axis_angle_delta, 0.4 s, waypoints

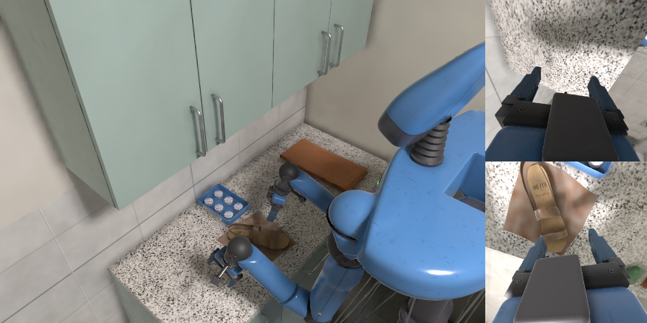R 521 -28 1043, 23 12 -97, 52 -85 2, 84. L 457 324 1067, 40 2 -92, -92 0 -40, 94. Camera -166 847 2271, 52 -54 -66, -74 -68 -3

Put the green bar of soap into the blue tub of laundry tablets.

right position: -4.1 -14.2 -1.1; rotation: 0.13 -0.45 -0.88 15.0
left position: 0.0 0.0 0.0; rotation: 0.93 -0.25 0.28 0.1
